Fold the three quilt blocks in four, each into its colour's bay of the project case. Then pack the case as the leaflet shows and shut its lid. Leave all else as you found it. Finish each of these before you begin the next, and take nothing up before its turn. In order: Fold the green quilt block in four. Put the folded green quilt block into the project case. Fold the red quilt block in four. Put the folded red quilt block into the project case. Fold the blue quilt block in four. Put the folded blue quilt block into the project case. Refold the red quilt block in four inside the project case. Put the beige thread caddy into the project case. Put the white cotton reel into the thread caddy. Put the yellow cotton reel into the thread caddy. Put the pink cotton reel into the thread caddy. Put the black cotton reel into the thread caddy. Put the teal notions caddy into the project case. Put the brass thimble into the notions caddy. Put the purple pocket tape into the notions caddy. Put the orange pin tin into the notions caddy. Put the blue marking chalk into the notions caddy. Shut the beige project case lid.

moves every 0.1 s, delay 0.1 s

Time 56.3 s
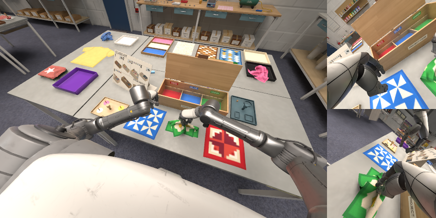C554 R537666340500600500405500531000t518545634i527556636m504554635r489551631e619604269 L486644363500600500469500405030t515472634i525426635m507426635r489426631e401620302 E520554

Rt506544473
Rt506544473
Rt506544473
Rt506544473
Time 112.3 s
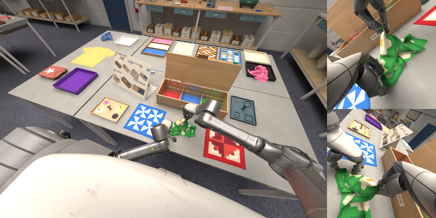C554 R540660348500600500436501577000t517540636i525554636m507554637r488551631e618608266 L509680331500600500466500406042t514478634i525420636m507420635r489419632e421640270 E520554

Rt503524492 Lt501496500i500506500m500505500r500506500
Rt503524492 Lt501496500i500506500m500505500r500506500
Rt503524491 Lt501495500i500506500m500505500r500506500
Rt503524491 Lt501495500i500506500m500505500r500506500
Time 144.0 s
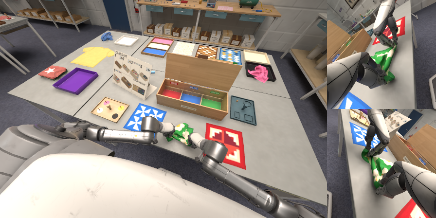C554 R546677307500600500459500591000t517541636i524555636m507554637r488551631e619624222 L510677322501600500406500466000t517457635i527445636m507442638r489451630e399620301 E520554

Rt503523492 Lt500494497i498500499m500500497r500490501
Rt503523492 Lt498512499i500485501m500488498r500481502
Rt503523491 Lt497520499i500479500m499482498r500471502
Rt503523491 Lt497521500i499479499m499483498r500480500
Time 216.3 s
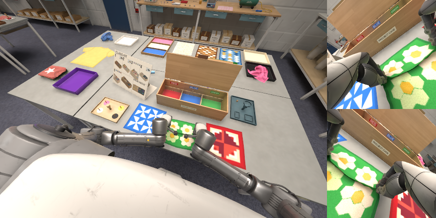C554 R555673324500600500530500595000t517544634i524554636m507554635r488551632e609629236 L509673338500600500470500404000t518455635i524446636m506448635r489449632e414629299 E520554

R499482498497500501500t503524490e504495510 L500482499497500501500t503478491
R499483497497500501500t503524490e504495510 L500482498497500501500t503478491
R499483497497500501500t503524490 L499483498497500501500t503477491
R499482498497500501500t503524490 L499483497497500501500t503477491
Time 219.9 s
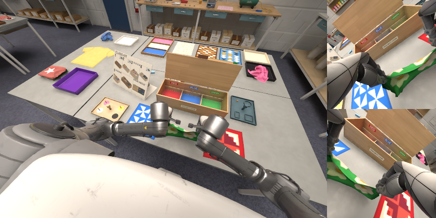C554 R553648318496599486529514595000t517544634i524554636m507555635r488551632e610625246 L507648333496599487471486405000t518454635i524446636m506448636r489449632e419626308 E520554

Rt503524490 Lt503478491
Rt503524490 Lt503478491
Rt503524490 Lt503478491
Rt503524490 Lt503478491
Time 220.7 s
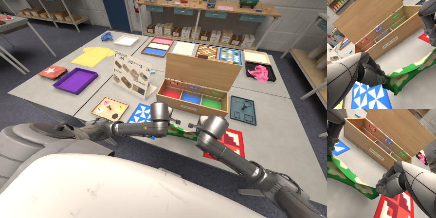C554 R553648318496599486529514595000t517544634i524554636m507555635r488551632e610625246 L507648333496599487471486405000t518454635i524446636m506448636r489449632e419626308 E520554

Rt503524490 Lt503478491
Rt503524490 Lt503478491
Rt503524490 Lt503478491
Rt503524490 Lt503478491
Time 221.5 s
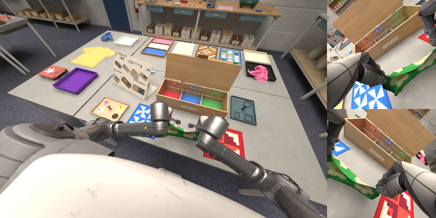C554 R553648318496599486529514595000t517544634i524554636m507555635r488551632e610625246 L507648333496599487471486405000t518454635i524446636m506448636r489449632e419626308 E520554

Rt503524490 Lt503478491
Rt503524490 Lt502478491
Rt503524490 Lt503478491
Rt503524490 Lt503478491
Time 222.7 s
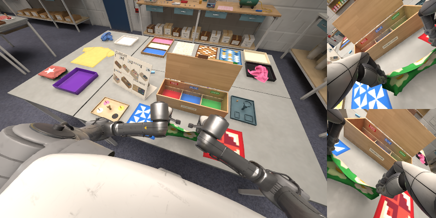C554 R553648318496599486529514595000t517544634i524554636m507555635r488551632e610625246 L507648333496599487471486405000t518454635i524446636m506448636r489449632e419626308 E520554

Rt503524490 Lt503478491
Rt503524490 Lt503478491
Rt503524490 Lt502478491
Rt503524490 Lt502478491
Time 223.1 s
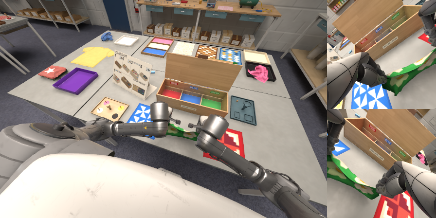C554 R553648318496599486529514595000t517544634i524554636m507555635r488551632e610625246 L507648333496599487471486405000t518454635i524446636m506448636r489449632e419626308 E520554

Rt503524490 Lt502478491
Rt503524490 Lt502478491
Rt503524490 Lt502478491
Rt503524490 Lt502478491
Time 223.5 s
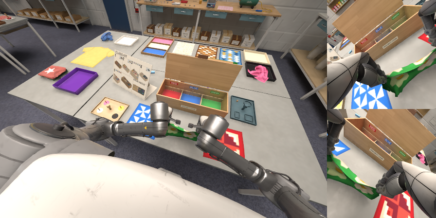C554 R553648318496599486529514595000t517544634i524554636m507555635r488551632e610625246 L507648333496599487471486405000t518454635i524446636m506448636r489449632e419626308 E520554

Rt503524490 Lt502478491
Rt503524490 Lt503478491
Rt503524490 Lt502478491
Rt503524490 Lt502478491
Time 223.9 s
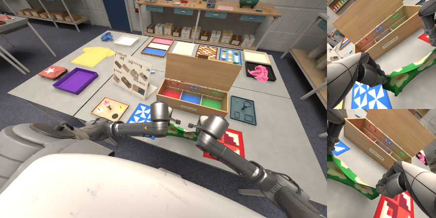C554 R553648318496599486529514595000t517544634i524554636m507555635r488551632e610625246 L507648333496599487471486405000t518454635i524446636m506448636r489449632e419626308 E520554

Rt503524490 Lt502478491
Rt503524490 Lt502478491
Rt503524490 Lt502478491
Rt503524490 Lt502478491
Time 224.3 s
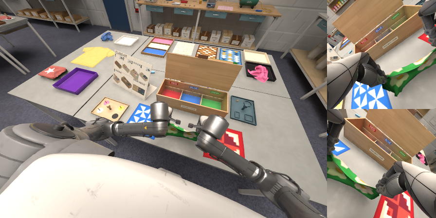C554 R553648318496599486529514595000t517544634i524554636m507555635r488551632e610625246 L507648333496599487471486405000t518454635i524446636m506448636r489449632e419626308 E520554

Rt503524490 Lt502478491
Rt503524490 Lt502478491
Rt503524490 Lt502478491
Rt503524490 Lt502478491
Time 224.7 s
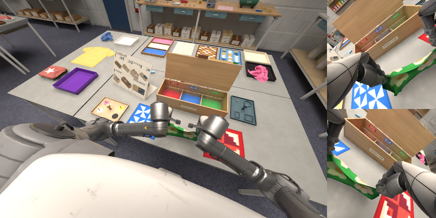C554 R553648318496599486529514595000t517544634i524554636m507555635r488551632e610625246 L507648333496599487471486405000t518454635i524446636m506448636r489449632e419626308 E520554

Rt503524490 Lt502478491
R501500498t503524490 L499500499t502478491
R501502497499500500500t503524490e504498499 L498501498499500501500t503478491
R502502496t503524490e504498499 L497502497t502478491
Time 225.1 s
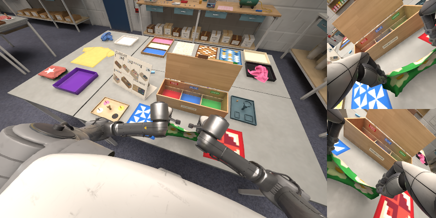C554 R553648318496599486529514595000t517544634i524554636m507555635r488551632e611625246 L507648333496599487471486405000t518454635i524446636m506448636r489449632e419626308 E520554

R502502497499501501500t503523490e503499498 L497502497499500500500t503478491
R501501497t503523490 Lt503478491
R500500498500500500500t503524490 L499500499t502478491
Rt503524490 Lt502478491
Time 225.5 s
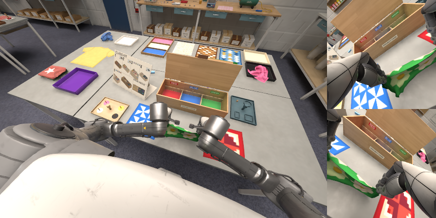C554 R554649317495599485530516594000t517544634i524554636m507555635r488551632e612625245 L506649332496599485471485406000t518454635i524446636m506448636r489449632e418626308 E520554

Rt503524490 Lt502478491
Rt503523490 L500499499t502478491
Rt503523490 Lt502478491
R500499499t503524490 Lt502478491
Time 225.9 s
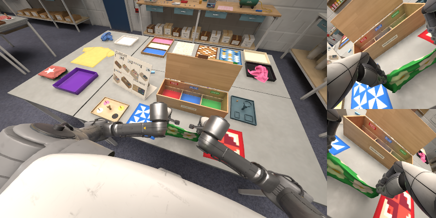C554 R554649317496599485530516594000t517544634i524554636m507555635r488551632e612625245 L506649332496599485471485406000t518454635i524446636m506448635r489449632e418626307 E520554

Rt503524490 Lt502478491
R500500500t503524490 L500500499t502478491
R500504501t503523490 L500504501499500500500t502478491
R501508502499500500500t503523490 L501508502t502478491
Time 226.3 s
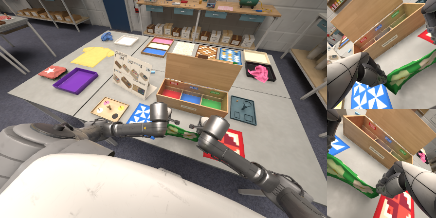C554 R554649317496599485530516594000t517544634i524554636m507555635r488551632e612625245 L506649332496599485471484406000t518454635i524446636m506448635r489449632e418626307 E520554

R501512504t503524490 L502511504499500501500t502478491
R502514506499500501500t503524490 L502513506499500501500t502478491
R502514507498500501500t503523490 L502514508499500500500t502478491
R503513508498500501500t503523490 L502513510498500500500t502478491
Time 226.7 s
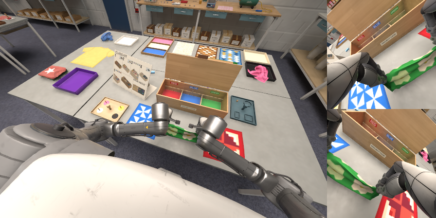C554 R555655320495598483530518594000t517544634i524554636m507555635r488551632e611625245 L507655334495598483471482406000t518454635i524445636m506448635r489449632e418626307 E520554

R503512510498500501500t503523490 L502513511498500501500t502478491m500506497
R504511511t503523490 L503512511498500501500t502478491
R504511511498500501500t503523490 L504512510498500500500t502479491
R504511511t503523490 L504511510498500500500t502479491
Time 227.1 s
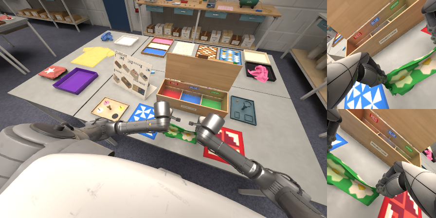C554 R556661324494598479529521593000t517544634i524554636m507555635r488551632e611625246 L508660339493598479471478407000t518453635i524445636m506449635r489449632e419626308 E520554

R503511511498500501500t503523490 L504511511498500500500t502479491
R503511511t503523490 L503511511498500501500t502479491
R504511511498500500500t503523490 L503511512t502478491e505497508
R504511511498500501500t503523490 L503511512498500500500t502478491e505496508
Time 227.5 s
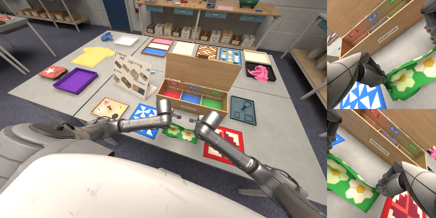C554 R558666329493597476529525592000t517544634i525555636m507555635r488551632e610624249 L510666344492597476471475408000t518454635i524445636m506449635r489449632e421626310 E520554

R504510512498500501500t503523490 L503511512498500500500t502479491
R504510512498500501500t503523490 L504510512498499500500t502479491
R504510512t503523490 L504509513498499501500t502478491
R504510512499500500500t503523490 L504509512498500501500t502479491
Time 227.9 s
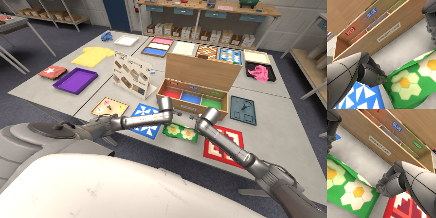C554 R559671334491596472529529591000t517544634i525555636m507555635r488551632e609624252 L512671349492596472472471408000t518454635i524445636m506449635r489449632e424625312 E520554

R504510512498500500500t503523490 L503510512t502479491
R504510512498500501500t503523490e498495513 L503510512499500500500t502479491
R504509513498500501500t503523490 L503509512498500500500t502479491
R504508513t503523490 L504508512498500501500t502479491
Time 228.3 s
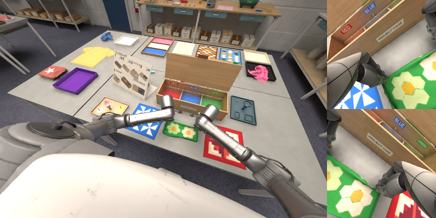C554 R561675340491595469528532590000t518544634i525555636m507555635r488551632e607622256 L513675355491595469472468409000t518454635i524445636m506449635r489449632e427624314 E520554

R503507509499500500500t502523490 L504507510t502479491
R503504506t502523490 L503504507500500500500t502479491
R502501503t502523490 L501502503t502479491
R500500500500500501500t502523490 Lt502479491
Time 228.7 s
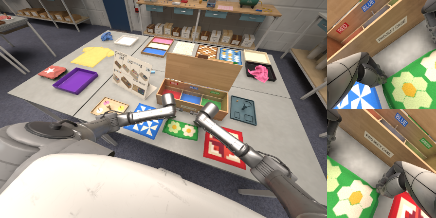C554 R562678344491594467528534590000t518544634i525555636m507555635r488551632e606621260 L514678359490594467473466410000t518454635i524445636m506449635r489449632e430623316 E520554

Rt502523490 Lt502479491
Rt502523490 Lt502479491
Rt502523490 Lt502479491
Rt502522491m499494497 Lt502479492r500499500
Rt501513494i499493497m499500498r500506500 Lt501489495i500507497m500498499r500494500
R500499500t499496499i500508500m500510500r500516501 L500499500t499506499i501493500m500486501r500489500
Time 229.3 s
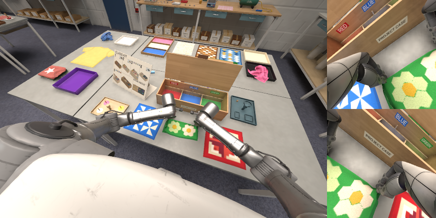C554 R562678344490594467528534590000t518544634i525555636m507555635r488551632e606621260 L514678359490594468473466410000t518454635i524445636m506449635r489449632e430623316 E520554

Rt498486500i500516501m500515500r500519500 Lt497516500i501485500m500483501r500478502
R500498501t497484501i499516499m500515501r500513500 L500498500t497518500i500485500m500483501r500485500
Ri500510499m500508500r500506499 L500498500t498512500
R500499500t499496500i500503499m500503500 L500499500t499504500m500496500
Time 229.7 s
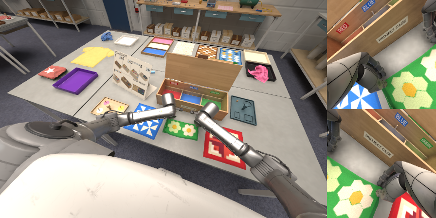C554 R562678345490594467528534590019t516533634i525569636m506569635r488570632e606621261 L515678359490594468473466410018t516467634i525432636m506432635r489429633e430623317 E520554

R500499500 L500499500r500499500
L501499500
R500499500
hold
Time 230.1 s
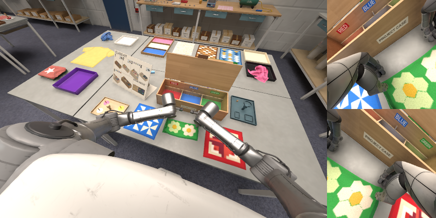C554 R563678345490594467528535590026t515529634i525572635m506572635r488572631e606621261 L515678360490594468473466410026t515471634i525429636m506428635r489428632e431623317 E520554

hold
R500498499 L500498500
R501496502501500499500 L500497502
R502494505503500499500 L501494505502500499500
R502492505504500499500 L502491506504500499500
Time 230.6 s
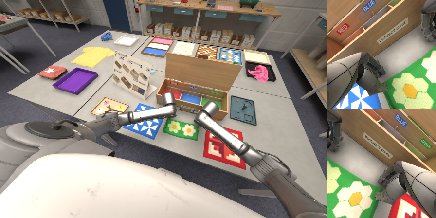C554 R563678346490594468528534590026t515529634i525572635m506572635r488572631e606621261 L515678360490594468473466410026t515471634i525429636m506428635r489428632e431623317 E520554

R502490504504500498500 L502489504505500499500
R501488502505500498500 L501488501505500498500
R499487499506500499500 L500487499505500498500
R499486498506500499500 L499486498506500498500
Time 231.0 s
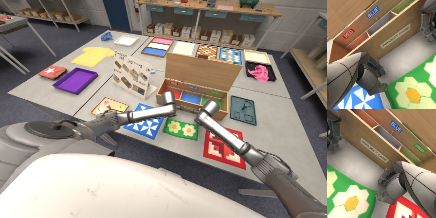C554 R564674348492596473529528592026t515529634i525572635m506572635r488572631e607620261 L516674362492596474472473408026t515471634i525429636m506428635r489428632e430622317 E520554

R499486498505500498500 L500486498506500498500e495498501
R499486498505500498500 L500486498505500499500
R500486498505500498500 L499486499505500499500
R500487498504500499500 L499487498504500499500
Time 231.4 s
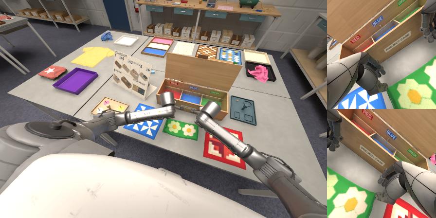C554 R563668348495598482529519594026t515529634i525572635m506572635r488572631e608621259 L516668363494598482471481406026t515471634i525429636m506428635r489428632e428622317 E520554

R500489498503500499500 L499489498503500499500
L500494499
hold
hold
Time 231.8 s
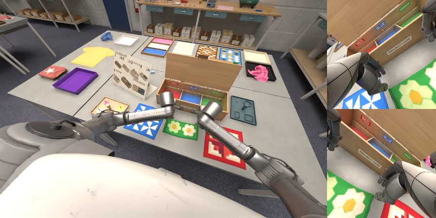C554 R564664348496599486530514594026t515529634i525572635m506572635r488572631e609621258 L516664363496599487471486405026t515471634i525429636m506428635r489428632e426622317 E520554

hold
R497498498501496500500t500498500i500502500m500502500r500502500 L497497500501501499500t500501500i500499500m500499500r500499500
R495498497502492500500t499495500i500505500m500505500r500506500 L493495500502502499500t499504500i500495500m500496500r500495500
R493499496502488500500t499492500i500508500m500508500r500509500e510493499 L489494502502503499500t499508500i500492500m500492500r500492500
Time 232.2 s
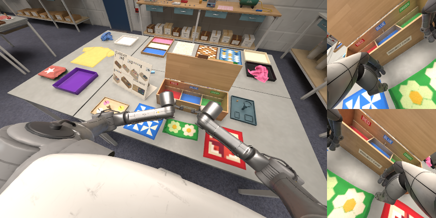C554 R563664348496599487527514595027t515529634i525572635m506572635r488572631e609620257 L515664363496599487471486405026t515471634i525428636m506428635r489427632e426622317 E520554

R492500496502485501500t498490500i500510500m500510500r500510500 L487494503502504500500t498510500i500490500m500490500r500490500
R491499496502484501500t498489500i500511500m500511500r500511500 L487494503502504499500
R491500495502484501500t498489500i500511500m500511500r500511500 L486494502502504499500m500496500
R490499495503484501500t499492500m500508500 L486494500502504499500
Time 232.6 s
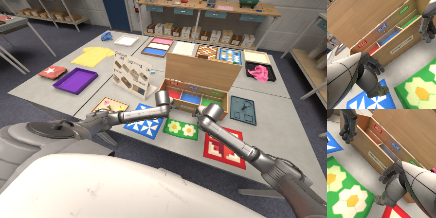C554 R560664347499599489507511599050t513518634i525584635m506584635r488584631e614618257 L510662364497599490466490407047t513481634i525418636m506418635r489417632e419620317 E520554

R490500495503484501500 L487494500502504499500
R491500495503484501500 L487494500502504499500
R490500495502484501500 L487494500502503499500
R490500495502484501500 L487495500502503499500
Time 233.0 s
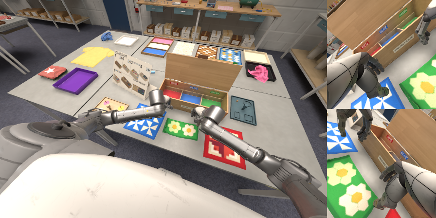C554 R556664345500600493483507598065t512510634i525591635m506592635r488592631e617616255 L505659365498600493460493409049t513482634i525417636m506416635r489416632e412617316 E520554

R490500495502484501500 L488496499502504499500
R491500495503484501500 L488496499502504499500e484491499
R491500495503484501500 L488496498502504499500
R490500495502484501500 L488497498502504499500
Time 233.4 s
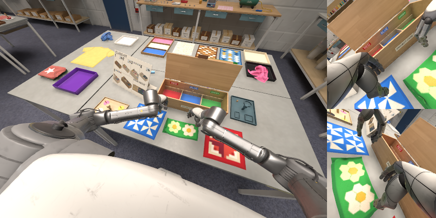C554 R551665343501600497460504591065t512510634i525591635m506592635r488592631e621612256 L499658365499600497455496411049t513482634i525417636m506416635r489416632e405614314 E520554

R489501494502484501500 L488497498502504499500
R490502494501484501500 L489497498502504499500
R490502495501484501500 L489498497501505500500
R489503496501484501500 L489498496500506500500
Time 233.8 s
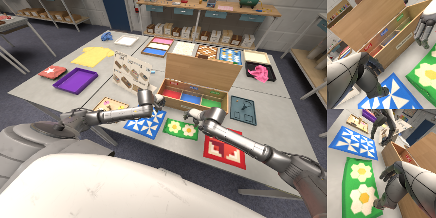C554 R547666342501600500439501579065t512510634i525591635m506592635r488592631e623608259 L495656365500600500449500414049t513482634i525417636m506416635r489416632e398611312 E520554

R489505495500484501500 L488497496500506500500
R489506494500484501500 L488497495500506500500
R489507494500484501500 L488498494500507500500
R489509494500483501500 L488498493500507500500
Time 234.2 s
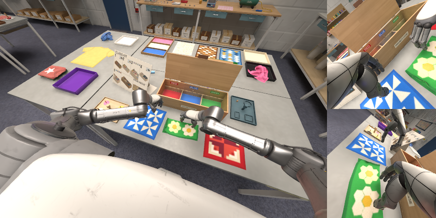C554 R542668340500600501422500562065t512510634i525591635m506592635r488592631e625603264 L490656364500600500442500419049t513482634i525417636m506416635r489416632e392607311 E520554

R489511495500483500500e496483523 L489498493500507500500
R488511495500484500500 L489498493500506500500
R489511495500485501500 L489498492500506500500
R491509495500487501500 L491498493500505500500
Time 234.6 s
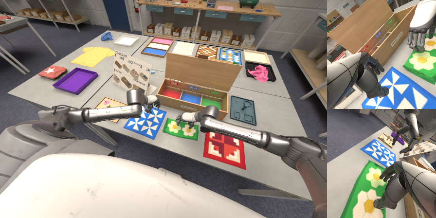C554 R537673338500600501409499541065t512510634i525591635m506592635r488592631e623597273 L485656361500600500434500425049t513482634i525417636m506416635r489416632e386602309 E520554

R493506495500490500500 L494499494499504500500
R496503497500495500500
L499499498500501500500
hold
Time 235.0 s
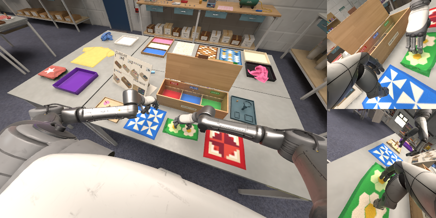C554 R534676336499600501404499527065t512510634i525591635m506592635r488592631e621594278 L482655359500600500430500429049t513482634i525417636m506416635r489416632e382598308 E520554

hold
hold
hold
R500501498
R500504498
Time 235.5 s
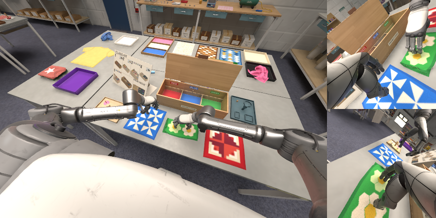C554 R534676337499600501404499527065t512510634i525591635m506592635r488592631e621594278 L482655359500600500429500429049t513482634i525417636m506416635r489416632e382598308 E520554

R501506499
R501506499
R500507499
R500507498
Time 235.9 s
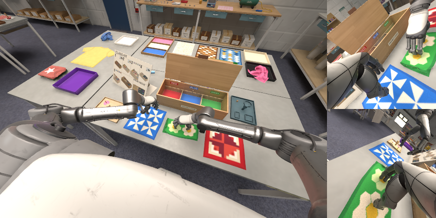C554 R534679337499600501404499527065t512510634i525591635m506592635r488592631e620596277 L482655359500600500429500429049t513482634i525417636m506416635r489416632e382598308 E520554

R500505498
R501503499
R501503499
hold
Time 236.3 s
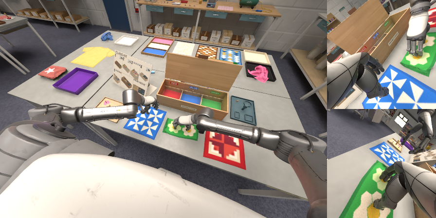C554 R533681337499600501404499527066t512510634i525591635m506592635r488592631e619597278 L482655359500600500429500429049t513482634i525417636m506416635r489416632e382598308 E520554

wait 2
Rt501504500i500498500m500498500r500498500
Rt501507500i500495500m500495500r500495500 L501499499
Ri500495500
Rt501506500i500495500m500495500r500495500
